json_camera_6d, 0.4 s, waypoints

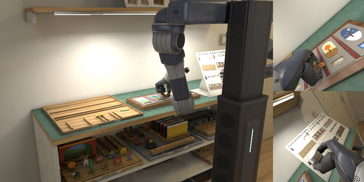R 530 -114 1587, -81 8 59, 56 -23 80, 32, tips 15 22 124, 23 69 125, 6 70 125, -10 42 57, -22 41 53. L 168 36 1549, 1 96 28, 52 23 -82, 2, tips 17 -34 106, 18 -58 108, 7 -44 64, -10 -42 57, -22 -42 52. Base. Camera 1337, -1 -96 -28
{"right": {"position": [0.530, -0.114, 1.587], "rotation": [-0.198, -0.969, -0.145, 0.558, -0.233, 0.796], "gripper": 0.032, "thumb": [0.015, 0.022, 0.124], "index": [0.023, 0.069, 0.125], "middle": [0.006, 0.070, 0.125], "ring": [-0.010, 0.042, 0.057], "little": [-0.022, 0.041, 0.053]}, "left": {"position": [0.168, 0.036, 1.549], "rotation": [0.855, -0.150, 0.497, 0.519, 0.233, -0.822], "gripper": 0.002, "thumb": [0.017, -0.034, 0.106], "index": [0.018, -0.058, 0.108], "middle": [0.007, -0.044, 0.064], "ring": [-0.010, -0.042, 0.057], "little": [-0.022, -0.042, 0.052]}, "base": [0.000, 0.000, 0.000]}

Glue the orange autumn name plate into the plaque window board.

{"right": {"position": [0.530, -0.114, 1.587], "rotation": [-0.198, -0.969, -0.146, 0.558, -0.234, 0.796], "gripper": 0.017, "thumb": [0.015, 0.029, 0.123], "index": [0.022, 0.065, 0.125], "middle": [0.007, 0.066, 0.124], "ring": [-0.010, 0.043, 0.057], "little": [-0.021, 0.041, 0.053]}, "left": {"position": [0.224, 0.035, 1.566], "rotation": [0.847, -0.153, 0.509, 0.532, 0.230, -0.815], "gripper": 0.000, "thumb": [0.018, -0.038, 0.104], "index": [0.019, -0.054, 0.106], "middle": [0.007, -0.044, 0.064], "ring": [-0.010, -0.041, 0.058], "little": [-0.021, -0.041, 0.053]}, "base": [0.000, 0.000, 0.000]}
